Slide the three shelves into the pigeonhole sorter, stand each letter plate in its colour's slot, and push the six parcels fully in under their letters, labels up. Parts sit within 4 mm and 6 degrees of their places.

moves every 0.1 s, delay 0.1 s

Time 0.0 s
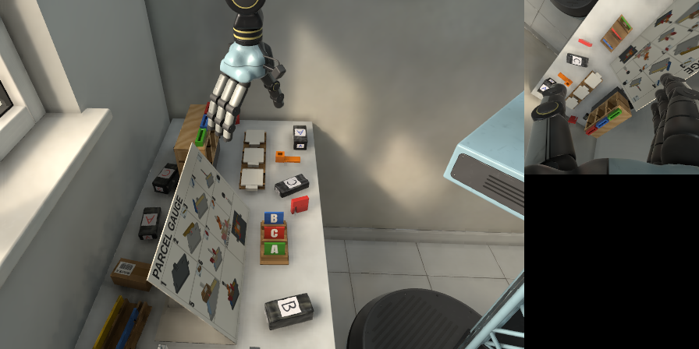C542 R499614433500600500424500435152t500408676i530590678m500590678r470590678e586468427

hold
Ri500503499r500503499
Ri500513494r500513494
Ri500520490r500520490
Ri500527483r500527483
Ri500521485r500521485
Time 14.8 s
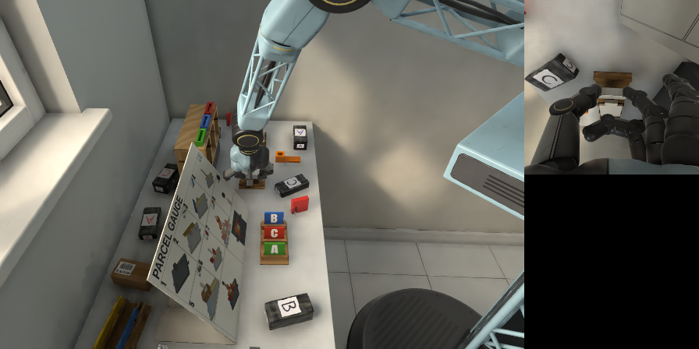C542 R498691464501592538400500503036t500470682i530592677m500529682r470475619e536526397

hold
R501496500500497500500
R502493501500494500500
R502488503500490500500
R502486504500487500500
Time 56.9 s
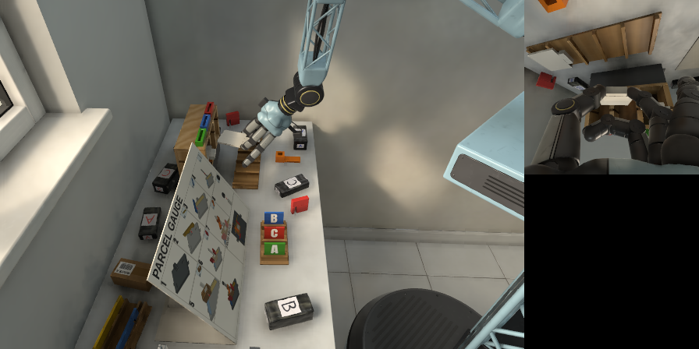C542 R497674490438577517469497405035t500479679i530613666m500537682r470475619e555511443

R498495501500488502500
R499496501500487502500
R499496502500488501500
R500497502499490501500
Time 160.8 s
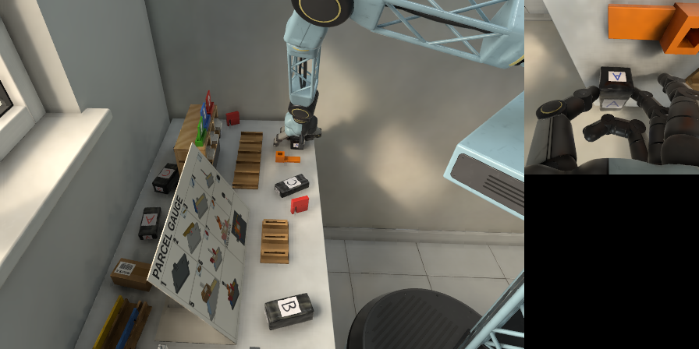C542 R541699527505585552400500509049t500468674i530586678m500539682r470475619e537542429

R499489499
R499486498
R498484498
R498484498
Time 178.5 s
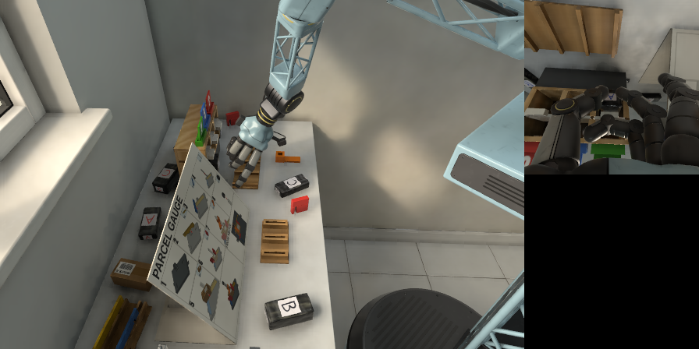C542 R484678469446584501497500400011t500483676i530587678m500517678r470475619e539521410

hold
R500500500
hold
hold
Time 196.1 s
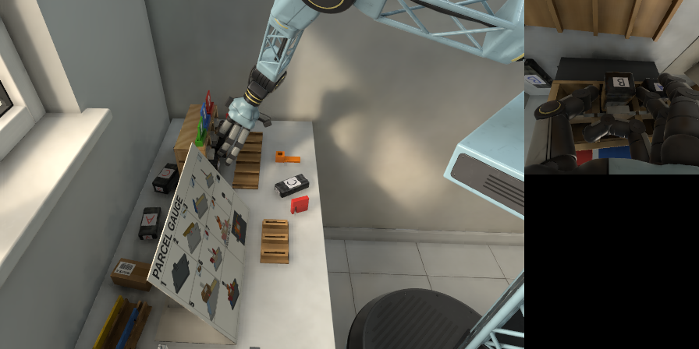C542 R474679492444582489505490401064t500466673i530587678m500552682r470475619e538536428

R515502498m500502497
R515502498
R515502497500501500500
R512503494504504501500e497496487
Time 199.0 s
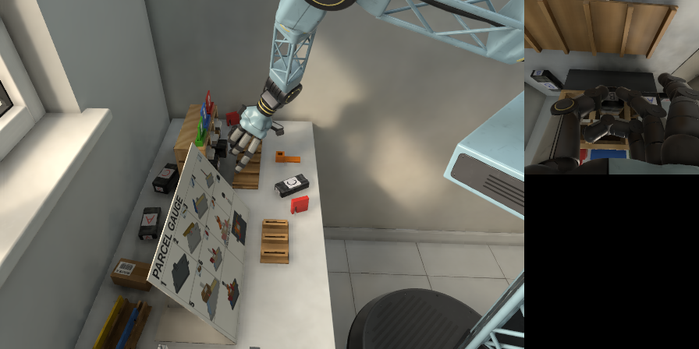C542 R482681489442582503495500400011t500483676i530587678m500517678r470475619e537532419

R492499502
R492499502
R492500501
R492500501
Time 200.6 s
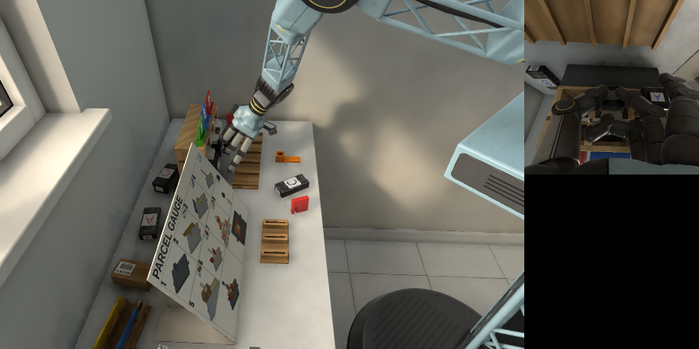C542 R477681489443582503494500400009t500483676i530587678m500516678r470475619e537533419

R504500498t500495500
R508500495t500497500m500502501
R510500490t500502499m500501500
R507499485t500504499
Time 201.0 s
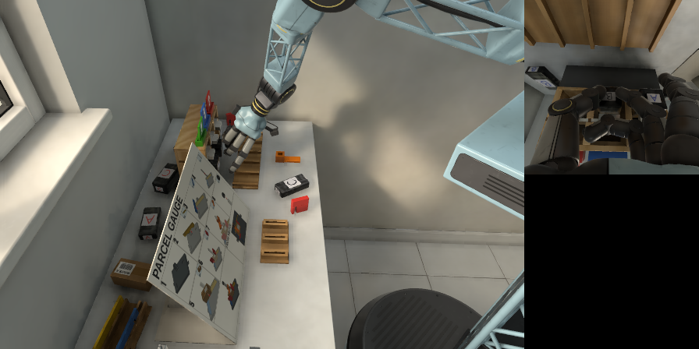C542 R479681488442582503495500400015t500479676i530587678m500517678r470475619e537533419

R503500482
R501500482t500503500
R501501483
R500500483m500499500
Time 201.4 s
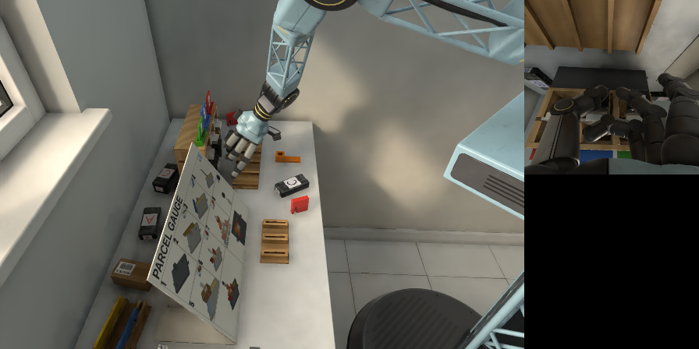C542 R480681481442582503495500400011t500482676i530587678m500517678r470475619e537531415

R499500484
R499500487
R501500492
hold
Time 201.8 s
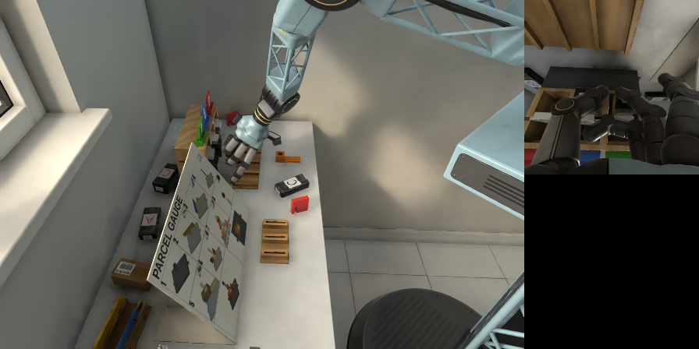C542 R480682475442582503495500400010t500483676i530587678m500516678r470475619e536529411

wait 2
Ri500498499
Ri500496500
Ri500495500
Ri500493501
Ri500493501
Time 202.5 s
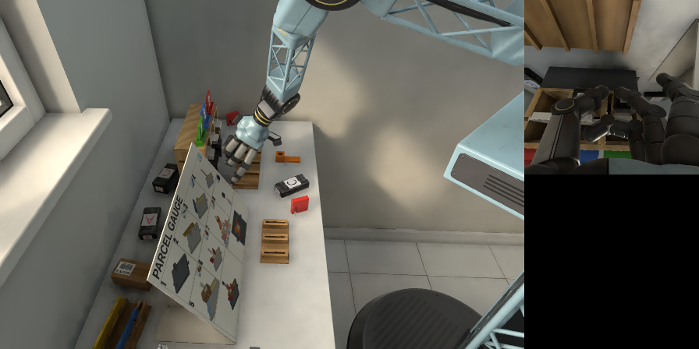C542 R480681475442582503495500400010t500483676i530583678m500516678r470475619e536529410

R500500500i500493500
Ri500494500
Ri500494500
Ri500494499
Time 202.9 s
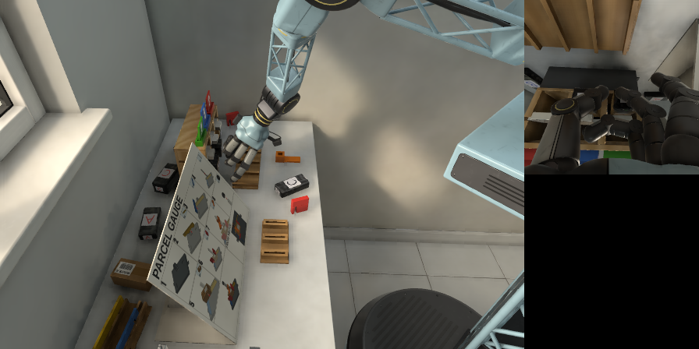C542 R480681475442582503495500400010t500483676i530574679m500516678r470475619e536529410

Ri500494499
hold
hold
hold
R500499497
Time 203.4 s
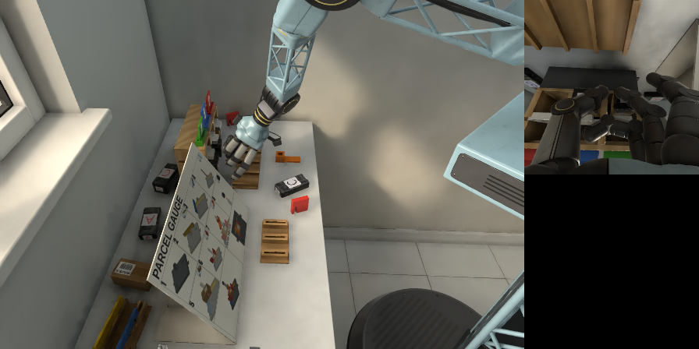C542 R480681475442582503495500400010t500483676i530566678m500516678r470475619e536529410

R499499493
R499499489
R499499488
R498500487e498501486
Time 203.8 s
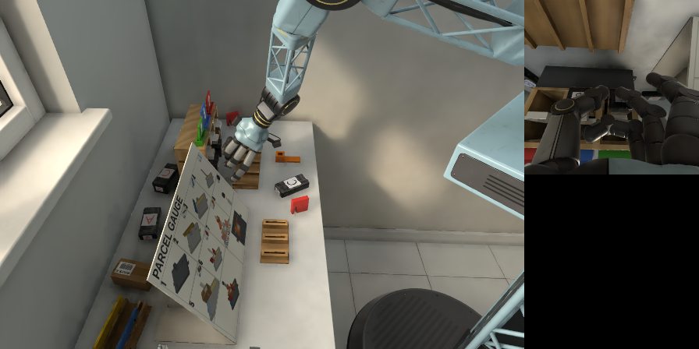C542 R480681472442582502495500400010t500483676i530566678m500516678r470475619e536529408

R497501488e498501488
R494501489
R491500494
R491500497
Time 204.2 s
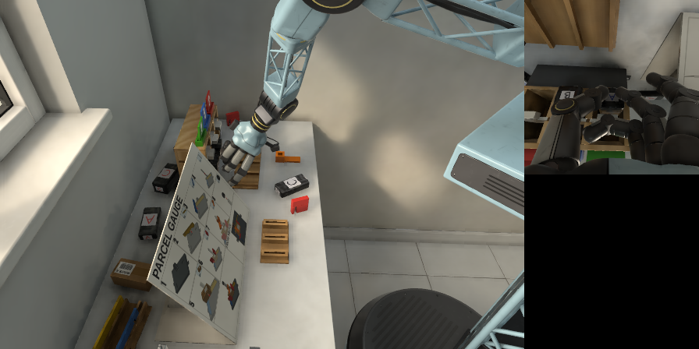C542 R478681467442582503495500400010t500483676i530566678m500516678r470475619e536528404

R492500499
hold
hold
R497499501
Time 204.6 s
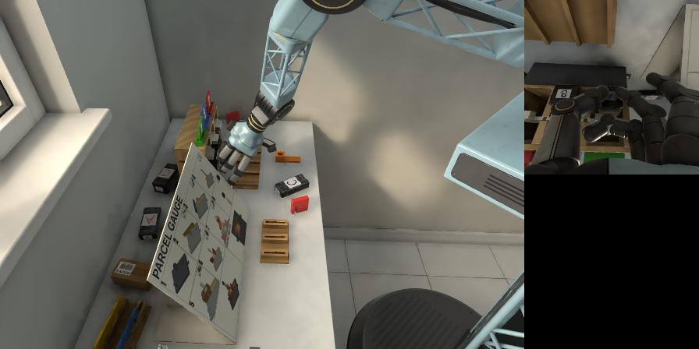C542 R476681467443582503495500400010t500483676i530566678m500516678r470475619e536529404

hold
R496499502t500499500
R496499503
R496499504t500498500
R496498504t500496501
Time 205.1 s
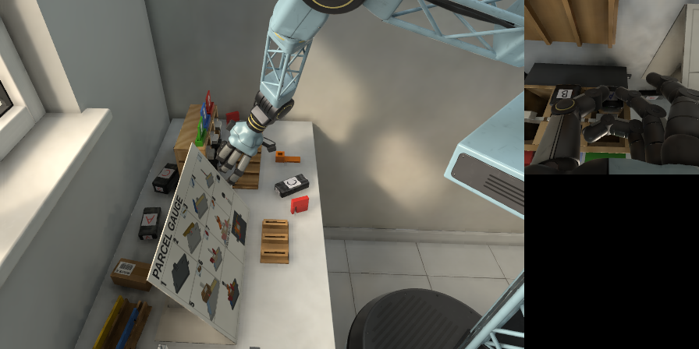C542 R476682468443582503494500400008t500485675i530566678m500516678r470475619e536529404

R495498503t500495502
R495499503t500494503m500501500
hold
Rt500494504m500502501
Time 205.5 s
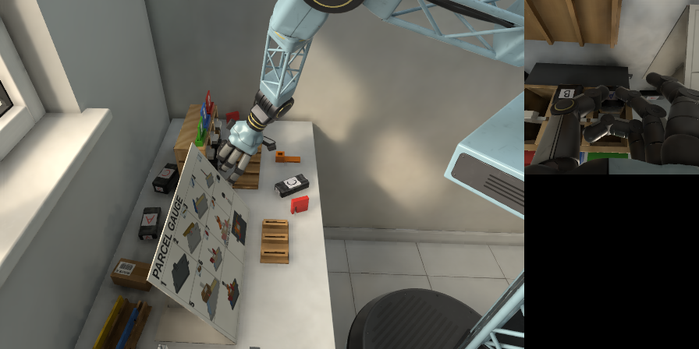C542 R476681469443582503495500400009t500483675i530566678m500516678r470475619e536529405

Rt500495503
Rt500497502m500503502
hold
hold
R497500500
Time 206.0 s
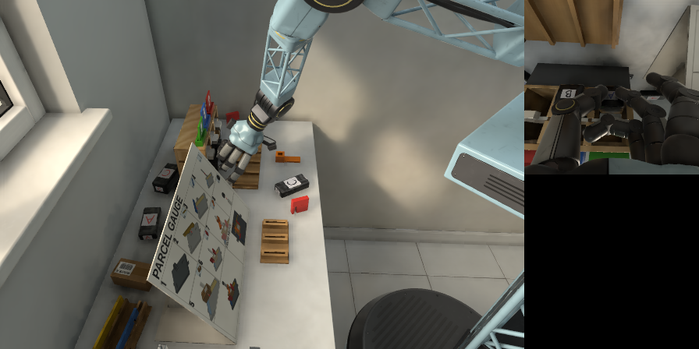C542 R476681469443582503495500400011t500482677i530566678m500516678r470475619e536529405

R500500500t500502498m500501500
R506499500500500501500t500503496
R512497499500502500500t500505495
R516493499500504499500t500501498
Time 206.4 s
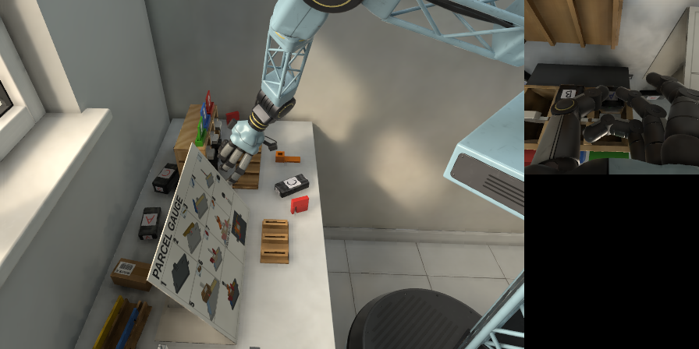C542 R477681469443582503494500400010t500484675i530566678m500517678r470475619e536529405

R515491500500506498500t500499501
R514490502500507497500t500498502
R513490503500507497500t500498502
R511490502500505498500
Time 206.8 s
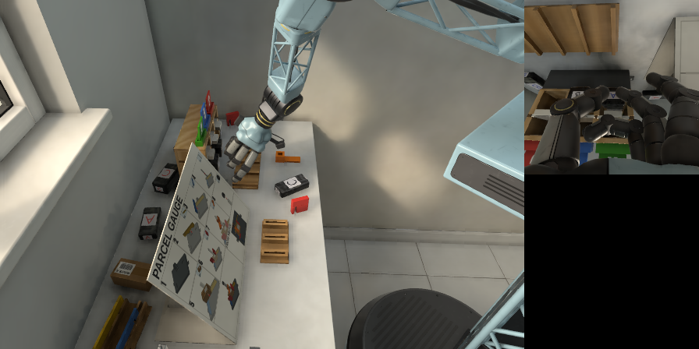C542 R483678469445583508486500401010t500484675i530566678m500517678r470475619e537524403

R508493501500504498500
R504496500
hold
hold
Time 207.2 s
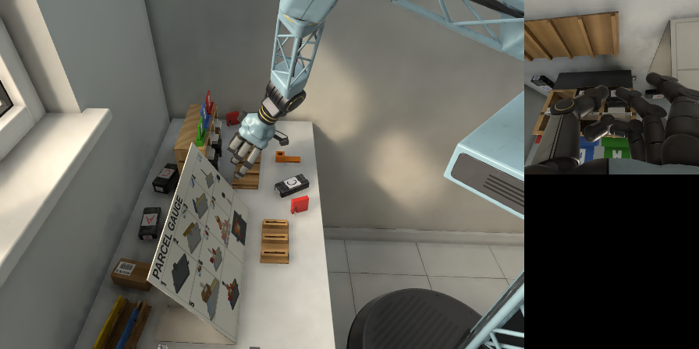C542 R486675470447584510481500402011t500483676i530566678m500517678r470475619e539520402

hold
Rt500482501i500481501m500510500
hold
Rt500482500i500481500m500510500
Rt500485499i500490499m500512500
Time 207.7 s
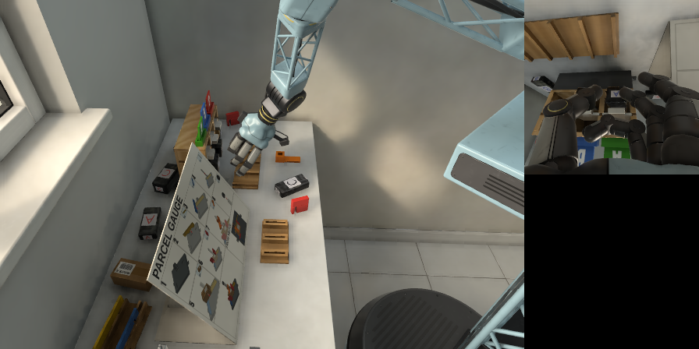C542 R486675470447584510481500402033t500469677i530550679m500525678r470475619e539520402

Rt500490499m500512500
Rm500512500
Ri500499500m500509500
hold
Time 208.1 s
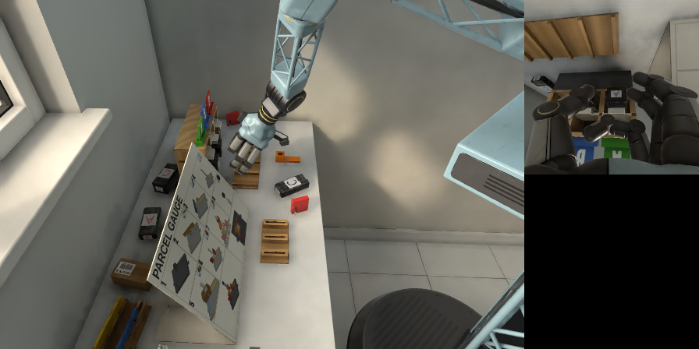C542 R486675470447584510481500402058t500458676i530543678m500539678r470475619e539520402

hold
hold
R502493498499503500500
R504484496499506500500
R506471491498510500500e513471487
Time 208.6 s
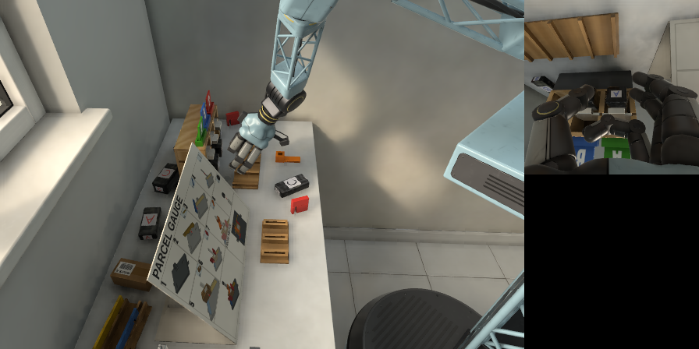C542 R487675470448585510480500402062t500457676i530543678m500542678r470475619e539519402

R508464488498512499500
R509461487498513499500
R509461487498514498500
R506463487498515499500
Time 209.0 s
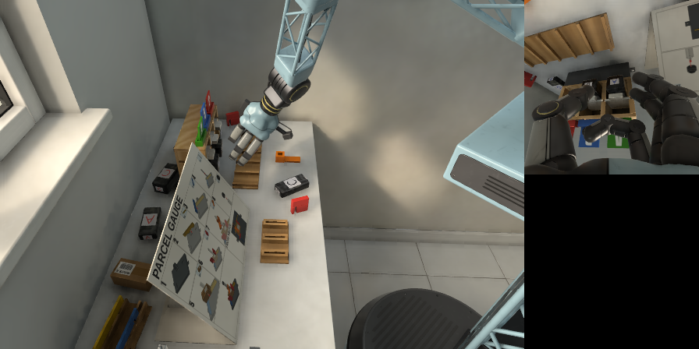C542 R489662465450585516465497406062t500457676i530543678m500542678r470475619e546505397

R502463487498516499500
R499465486498517500500
R496466485499519501500
R496467484499519501500
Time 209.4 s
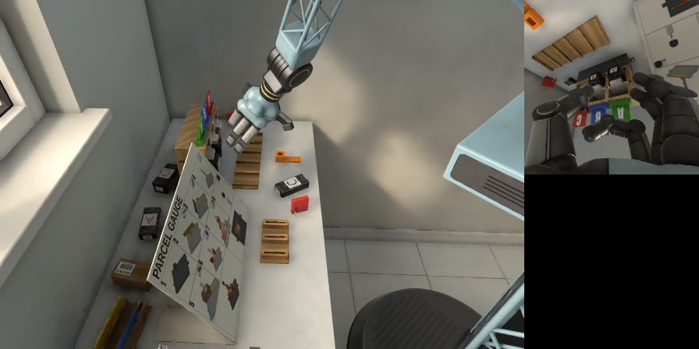C542 R491647460455586524446495416062t500457676i530543678m500542678r470475619e556489393

R495467482499519501500
R495466482498519501500
R494467482498518501500
R495472485499515500500
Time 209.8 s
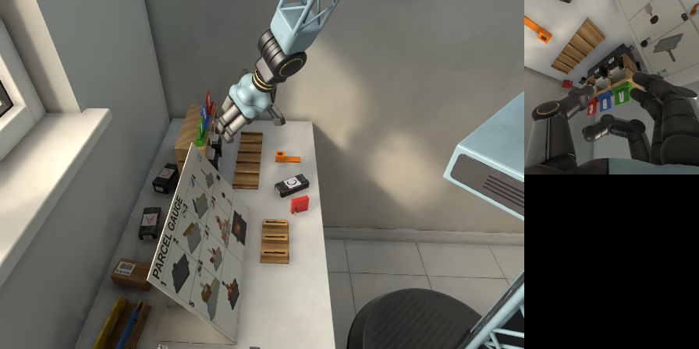C542 R489634454461586534426492434062t500457676i530543678m500543678r470475619e565479387

R497480489500511500500
R499489495500506500500
hold
hold
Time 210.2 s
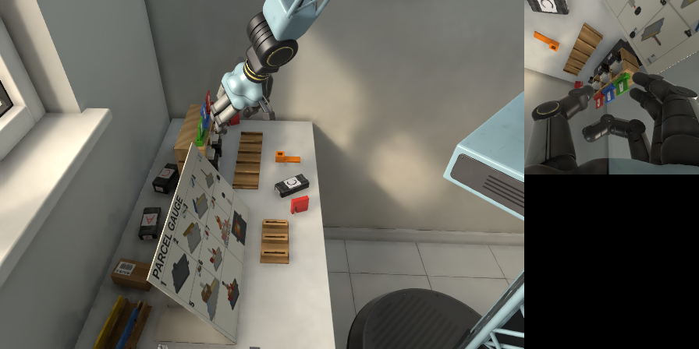C542 R488625449466586539416491447062t500457676i530543678m500543678r470475619e571474384

R500501500
hold
hold
hold
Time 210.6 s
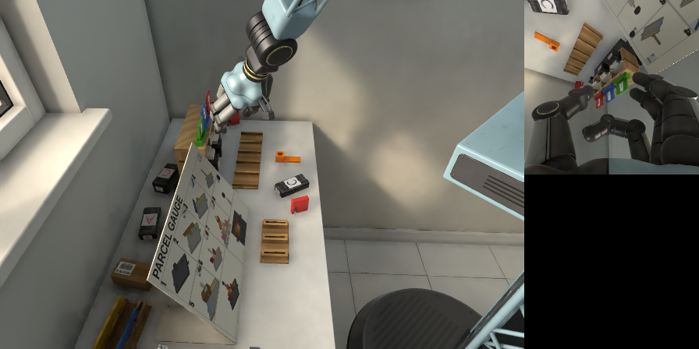C542 R488625449466586539416491447062t500457676i530543678m500543678r470475619e571474385

B509500500
B524500500
R499501502 B541500500
B551500500
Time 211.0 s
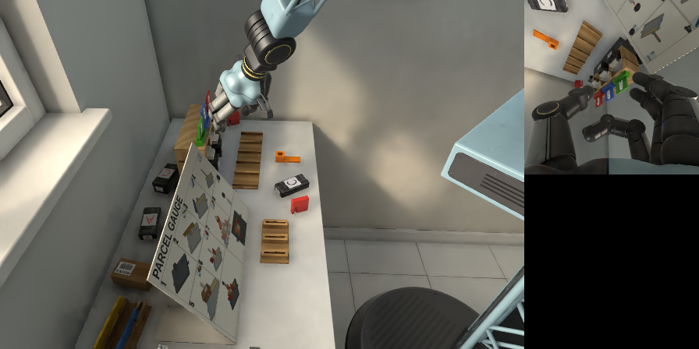C542 R486624451466586539416491447062t500457676i530543678m500543678r470475619e568474387

B556500500
B553500500
B544500500
B529500500
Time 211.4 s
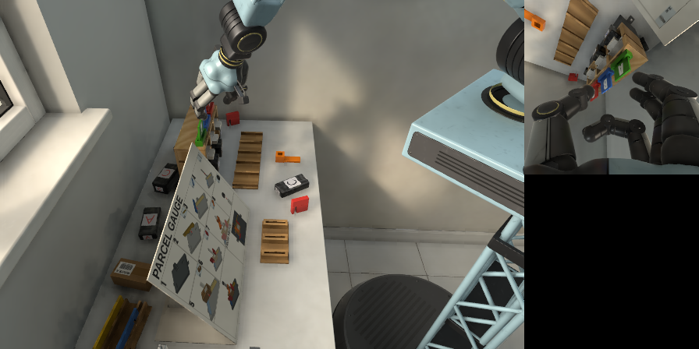C542 R472625468466586539416491447062t500457676i530543678m500543678r470475619e555474403

hold
hold
hold
hold
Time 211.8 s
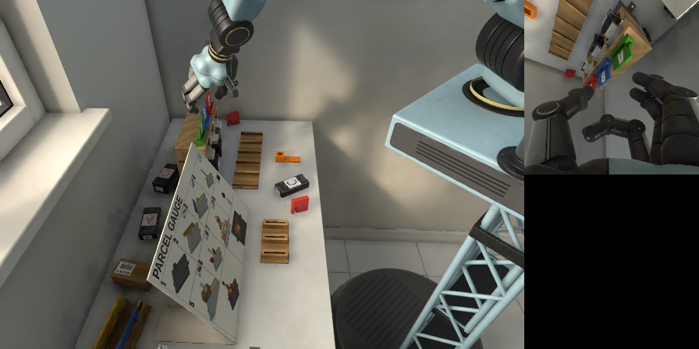C542 R467625473466586539416491447062t500457676i530543678m500543678r470475619e550474409

hold
hold
hold
hold
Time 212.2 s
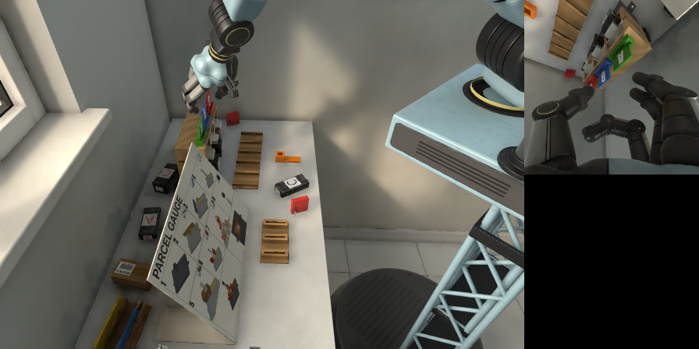C542 R467625473466586539416491447062t500457676i530543678m500543678r470475619e550474409

hold
R495501497500502500500
R488503492500505500500
R479505487500509500500
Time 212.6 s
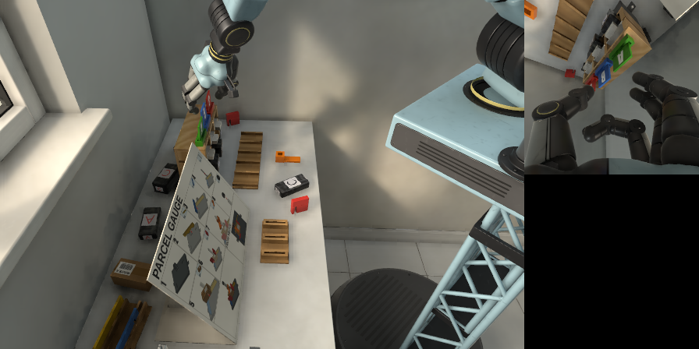C542 R467625473467586539415491447062t500457676i530543678m500543678r470475619e549474409

R473506483501511500500
R471508483501512500500
R470508484501512500500
R469509485500512500500
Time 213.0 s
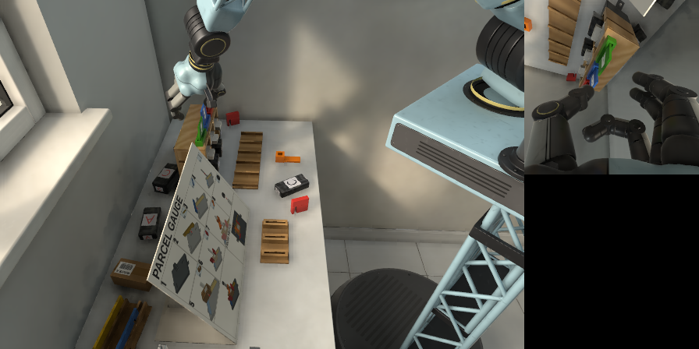C542 R457628467473586544409491460062t500457676i530543678m500543678r470475619e543481403

R469509484500512501500
R470509482501513501500
R471509481501512501500
R476515482501510501500
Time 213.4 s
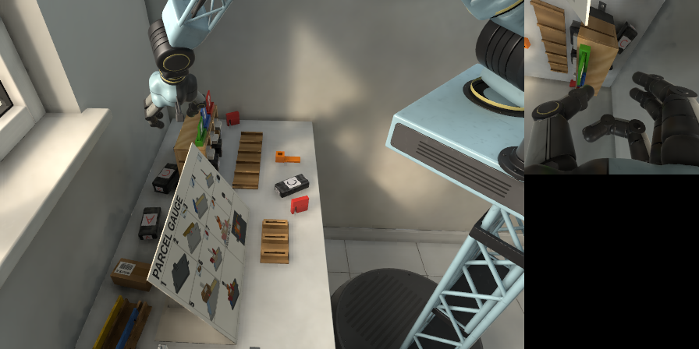C542 R445631461481585548403491477062t500457676i530543678m500543678r470475619e535491399

R481522486501508502500
R485528488501507502500
R485529488501506502500
R485529488502506502500
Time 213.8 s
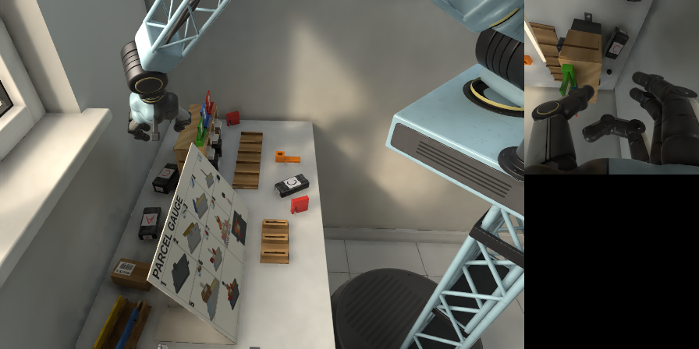C542 R436639454486585551401490489062t500457676i530543678m500543678r470475619e528503393

R485528488502506503500
R485527488501506503500
R487527490501506502500
R490529497502505502500
